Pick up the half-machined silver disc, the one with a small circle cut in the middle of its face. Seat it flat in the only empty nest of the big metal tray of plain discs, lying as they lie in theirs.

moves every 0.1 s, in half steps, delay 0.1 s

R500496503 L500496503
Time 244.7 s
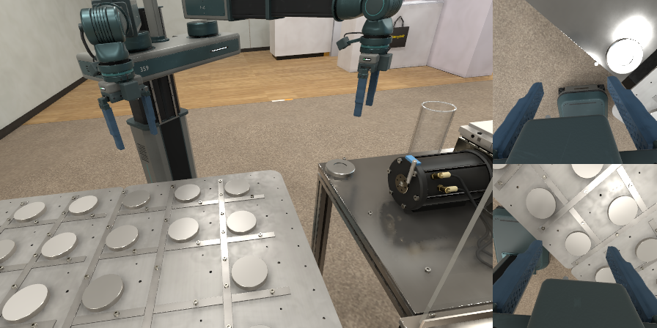C532 R431574398500600500437500422080e424511422 L576574424500600500437500422080e559511444

L506496508
L525496529
R499496501 L556496563
L583496596
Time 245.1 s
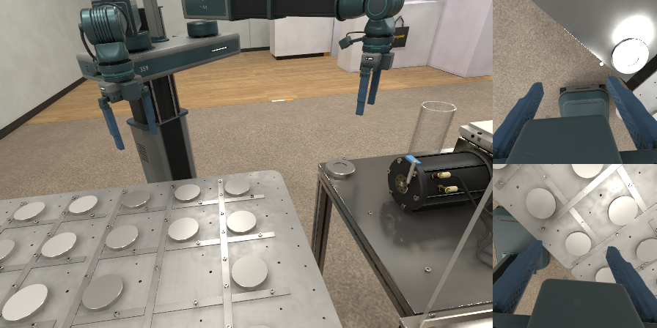C532 R431574398500600500437500422080e424511422 L579574428500600501437500422080e561511446

L592496610
L580496602
L552496573
L521496536
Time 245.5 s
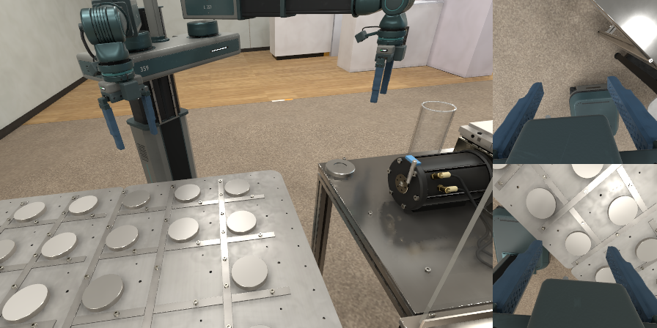C532 R431574398500600500437500422080e424511422 L596574449499600500437500422080e576511464

hold
hold
hold
hold
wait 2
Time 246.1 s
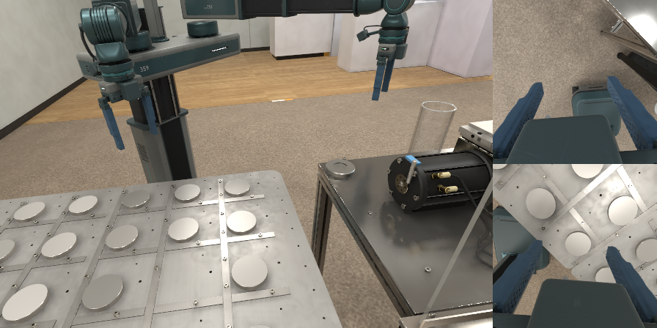C532 R431574398500600500437500422080e424511422 L598574451499600500437500422080e578511468

R507498498500502500500
R522498491500506500500
R543498483500510500500
R564498475500514500500
R587498469500518500500
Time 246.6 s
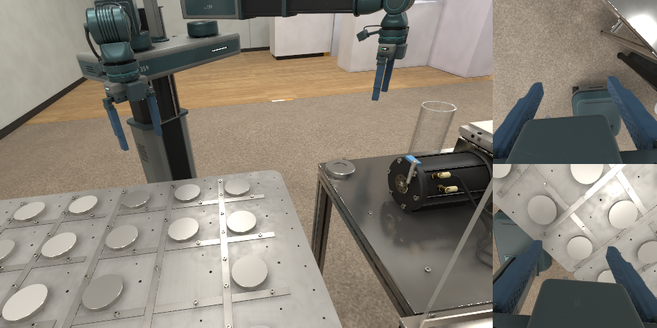C532 R436574395500600501434500425080e428511419 L598574451500600501437500422080e578511468

R606498465499522499500
R628498466499526499500
R646496472500528500500
R663496480500530500500
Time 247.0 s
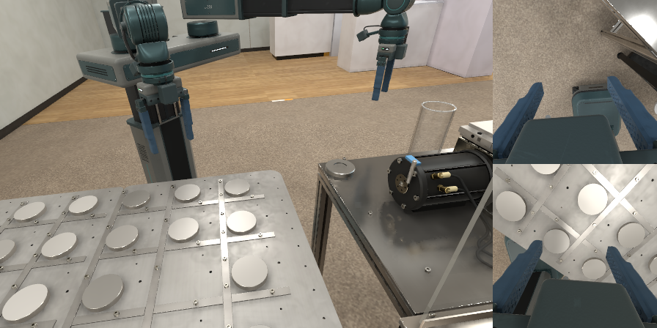C532 R458574388500600500423500436080e447511411 L598574451500600501437500422080e578511468

R675496491500530497500
R683496504500532497500
R685496516499532499500
R684496529499532499500
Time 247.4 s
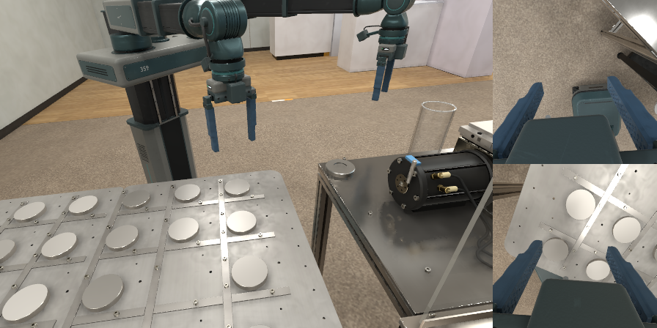C532 R494574386500600500411500455080e479511406 L598574451500600501437500422080e578511468

R678496541500530497500
R666496548501528499500 L499496501
R649496552501524499500
R628496551500520497500
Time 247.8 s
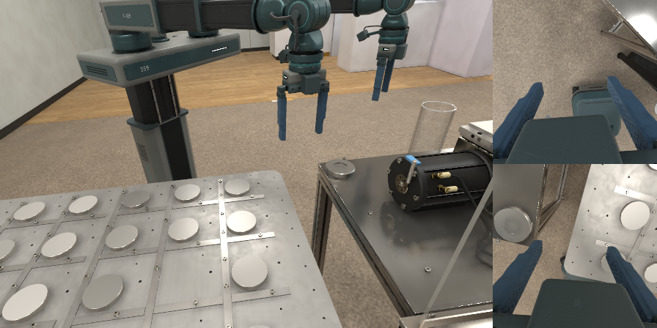C532 R532574394499600500403499475080e513511410 L598574451500600501437500422080e578511468

R601496547500516497500
R575496540500514497500
R549496527500510500500
R522496512500504500500
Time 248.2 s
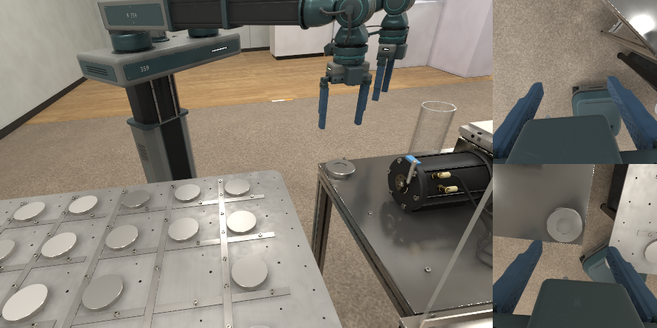C532 R555574403500600500401500488080e534511417 L598574451500600500437500422080e578511468

R504496504
hold
hold
hold
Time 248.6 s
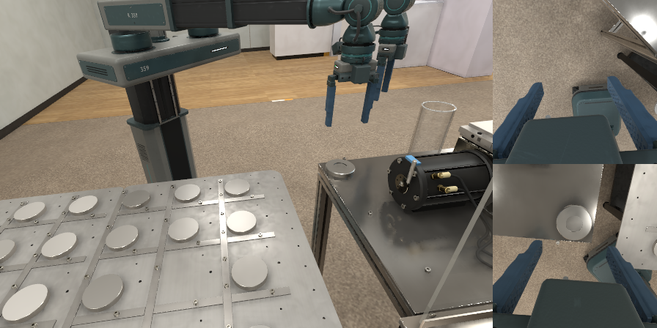C532 R558574405500600500401500490080e537511419 L598574451499600500437500422080e578511468

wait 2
R499504501e501508499 L499504501e501508499
R499518501e501522499 L499518501e501522499
R499534501e501536499 L499534501e501536499
R499546501e501544499 L499546501e501544499
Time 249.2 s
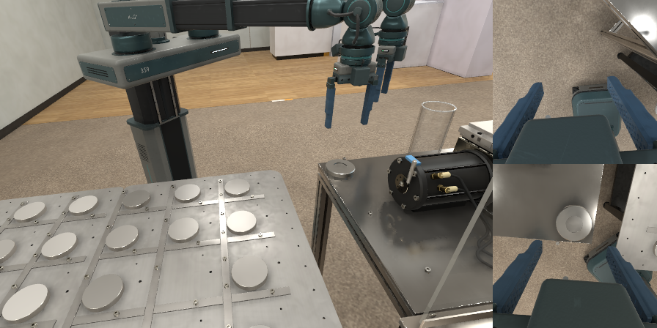C532 R558576405500600500401500490080e536513419 L598576451500600500437500422080e578513468

R499556501e501546499 L499556501e501546499
R497554500e501546499 L499554501e501546499
R497554500e501546499 L497554500e501546499
R499554501e501546499 L497554500e501546499
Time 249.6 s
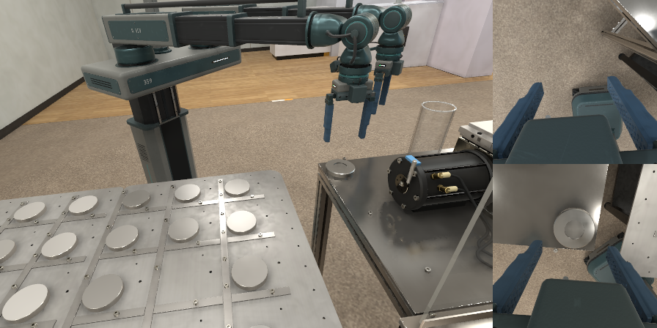C532 R558586405500600500401500490080e536523419 L598586451499600500437500422080e578523468

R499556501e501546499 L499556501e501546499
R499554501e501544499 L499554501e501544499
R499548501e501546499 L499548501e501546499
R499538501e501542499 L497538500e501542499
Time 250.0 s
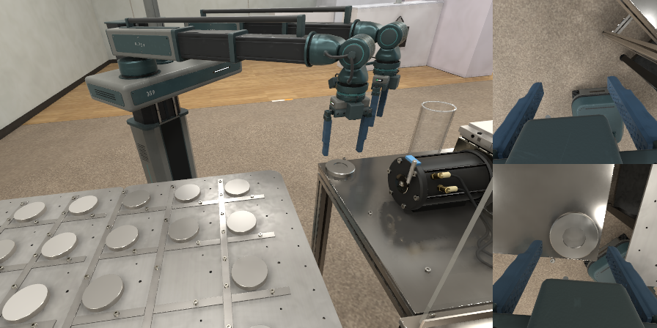C532 R558596405500600500401500490080e536533419 L598596451499600500437500422080e578533468

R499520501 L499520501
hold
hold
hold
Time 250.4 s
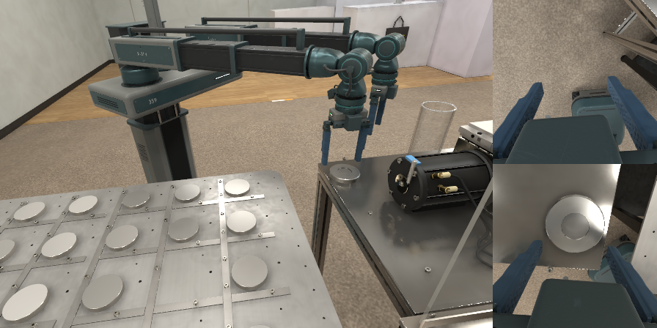C532 R558601405500600500401500490080e537538419 L598601451499600500437500422080e578538468

hold
R499496499
R501496484
R510496449
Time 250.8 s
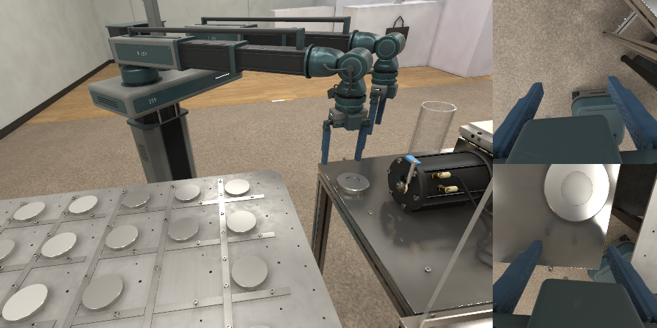C532 R558601405500600500401500490080e537538419 L598601451499600500437500422080e578538468

R514496423
R512496435
R503496470
R498494496
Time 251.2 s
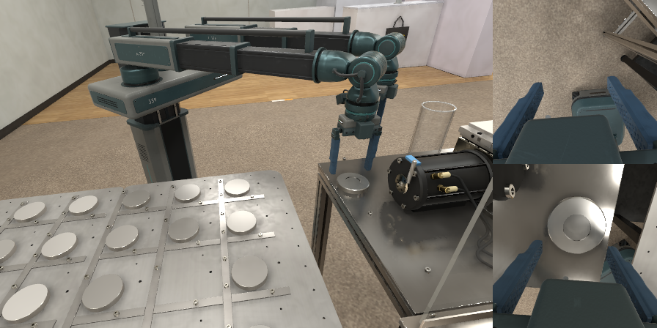C532 R561601392500600500401500490080e540538407 L598601451499600500437500422080e578538468

hold
hold
R500496492
R498494482
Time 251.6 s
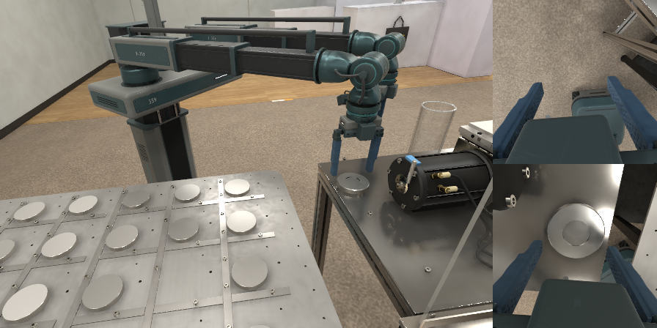C532 R560601392500600500401500490080e540538406 L598601451499600500437500422080e578538468

R498494482
R498494487
hold
hold
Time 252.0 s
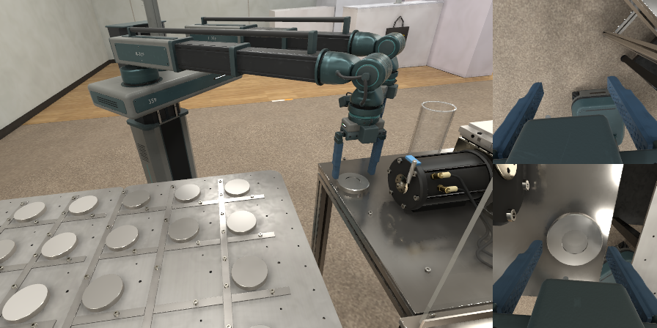C532 R561601388500600500401500490080e540538403 L598601451499600500437500422080e578538468

hold
R499500501 L497500500
R499512501e501516499 L497512500e501516499
R499524501e501528499 L499524501e501528499
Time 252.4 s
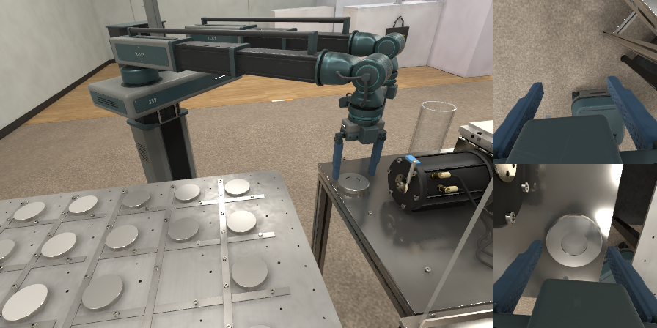C532 R561602388500600500401500490080e540539403 L598602451499600500437500422080e578539468

R499526501e501530499 L499526501e503530500
R499516501e501520499 L499516501e501520499
hold
hold
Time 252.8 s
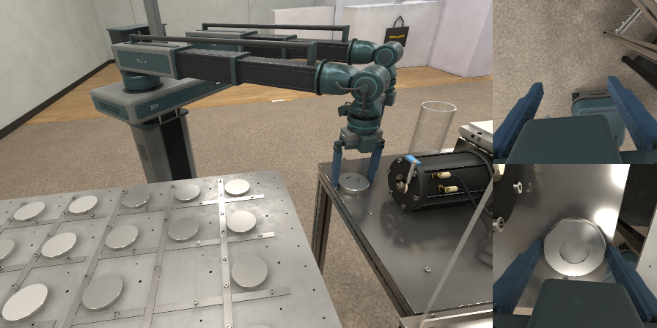C532 R561607388500600500401500490080e540544403 L598607451499600500437500422080e578544468

R499494501500500500480
hold
hold
hold
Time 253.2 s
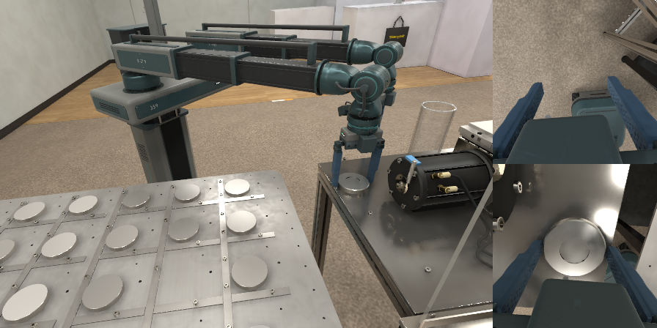C532 R561607388500600500401500490080e540544403 L598607451499600500437500422080e578544468

hold
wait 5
R497490500 L499490501
R497476500e500480497 L499476501e501480499
R499462501e501466499 L499462501e501466499
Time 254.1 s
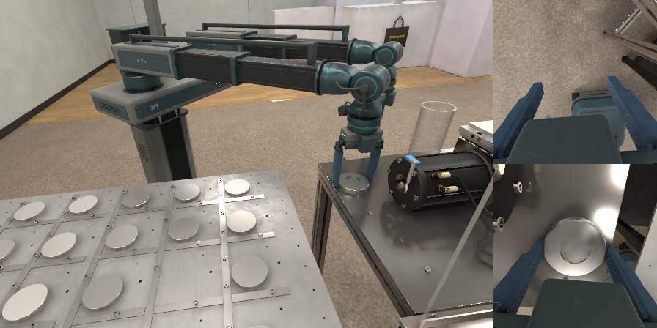C532 R561606388500600500401500490075e540544403 L598607451499600500437500422080e578544468

R499456501e501462499 L499456501e501462499
R499464501e501470499 L499464501e501470499
R499480501
hold
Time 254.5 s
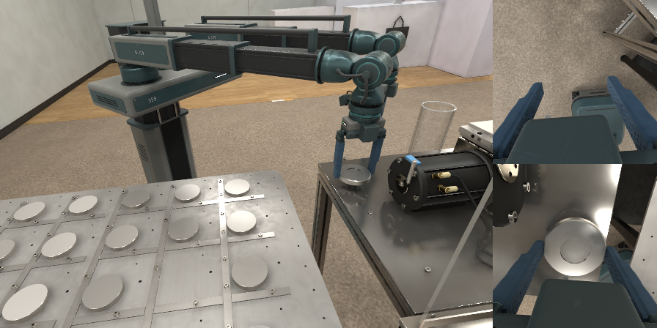C532 R560599388500600500401500490075e540537403 L598600451500600500437500422080e578537468

hold
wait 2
R497494500
R490494493500502500500
R474494478500506500500
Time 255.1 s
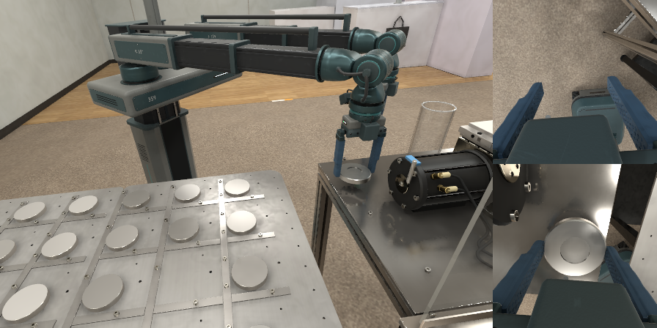C532 R561599388500600500401500490075e540536403 L598599451499600500437500422080e578536468

R450494459500512500500
R426494439500518500500
R400494423499524499500
R375494411499528499500
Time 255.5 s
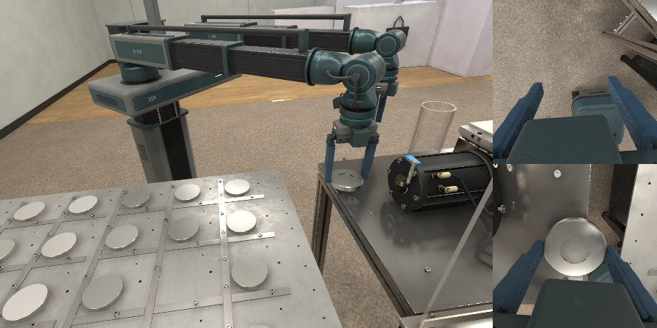C532 R551599380500600500400500498075e532536396 L598599451499600500437500422080e578536468

R358494406500532500500
R343494405500534500500
R331494411500536500500
R325494421499538501500
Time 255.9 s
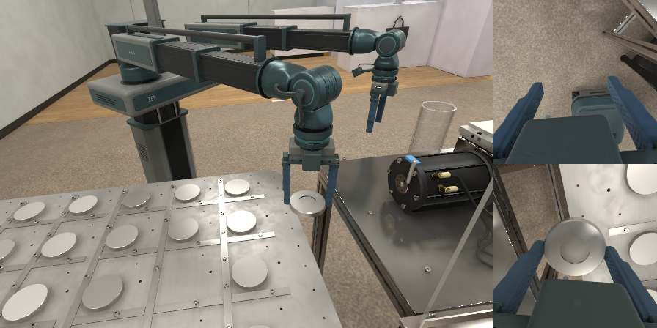C532 R523599360501600500402501520075e506536379 L598599451499600500437500422080e578536468

R324494431499538501500
R331494444499534501500
R343494454499532501500
R363494468500528500500
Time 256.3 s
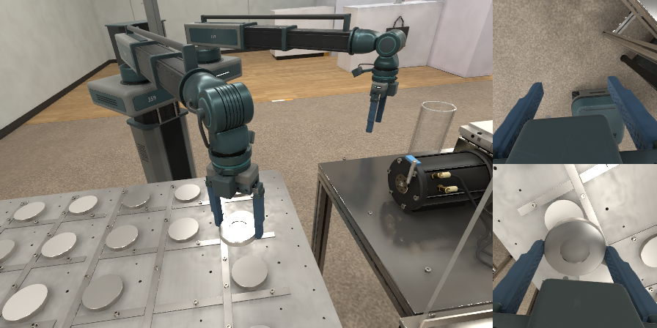C532 R486599344501600500411501545075e474536367 L598599451499600500437500422080e578536468

R385494477500524500500
R409494486500518503500
R439494492500512503500
R469494498500506500500
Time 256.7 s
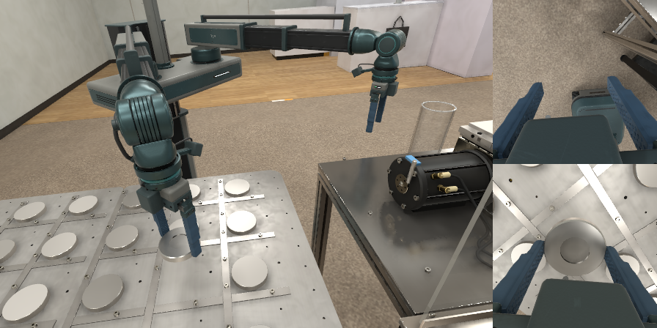C532 R461599338500600500420500561075e452536362 L598599451500600500437500422080e578536468

hold
hold
hold
hold
